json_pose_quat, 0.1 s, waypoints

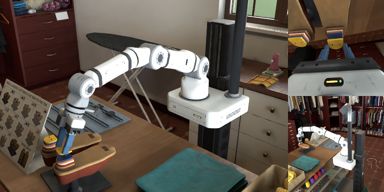R 891 101 210, 42 -6 -91, 11 99 -1, 45. Base. Camera 1305 980 806, -61 -68 -41, -74 68 -2
{"arm": {"position": [0.891, 0.101, 0.210], "rotation": [0.215, 0.055, 0.975, -0.017], "gripper": 0.045}, "base": [0.000, 0.000, 0.000]}

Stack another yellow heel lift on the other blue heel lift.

{"arm": {"position": [0.891, 0.101, 0.197], "gripper": 0.035}, "base": [0.000, 0.000, 0.001]}
